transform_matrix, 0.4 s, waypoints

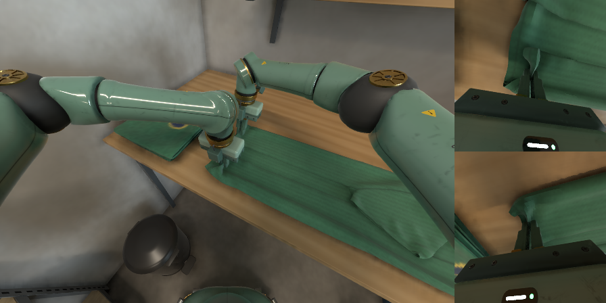R 652 -51 24, -7 4 -100, -47 -88 0, 5. L 508 9 23, 11 -5 -99, -46 -89 0, 5. Base. Head 0 50. Camera 225 0 414, 64 0 -77, 0 -100 0
right matrix: 0.878 -0.473 -0.069 0.652 -0.472 -0.881 0.040 -0.051 -0.080 -0.003 -0.997 0.024; gripper: 0.005
left matrix: 0.880 -0.462 0.111 0.508 -0.459 -0.887 -0.055 0.009 0.123 -0.002 -0.992 0.023; gripper: 0.005
base: 0.000 0.000 0.000
head: 0.000 0.873

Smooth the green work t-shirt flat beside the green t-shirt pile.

right matrix: 0.878 -0.473 -0.070 0.653 -0.472 -0.881 0.041 -0.051 -0.081 -0.003 -0.997 0.023
left matrix: 0.880 -0.463 0.111 0.509 -0.459 -0.887 -0.054 0.010 0.124 -0.003 -0.992 0.023; gripper: 0.022
